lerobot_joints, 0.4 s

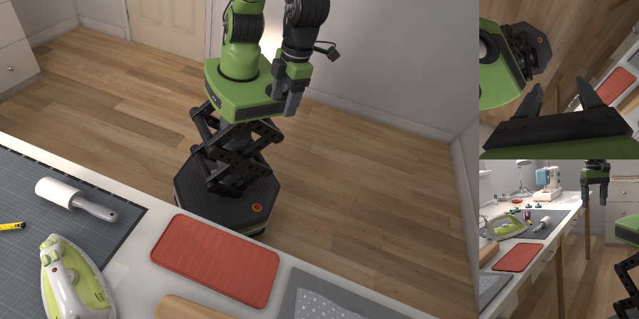R joints -77 13 9 116 3 50 87, 51 333 1007, 0 3 -100, 6 100 3, 66. Torso joints 180. Camera 429 818 1432, -34 -59 -74, -91 39 12
{"j1.pos": -77.3, "j2.pos": 12.6, "j3.pos": 9.4, "j4.pos": 115.6, "j5.pos": 3.3, "j6.pos": 50.3, "j7.pos": 87.3, "grip.pos": 70, "t1.pos": 180.0}

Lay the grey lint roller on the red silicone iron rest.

{"j1.pos": -65.6, "j2.pos": 14.9, "j3.pos": 2.5, "j4.pos": 115.1, "j5.pos": 0.1, "j6.pos": 45.4, "j7.pos": 79.5, "grip.pos": 66, "t1.pos": 180.0}
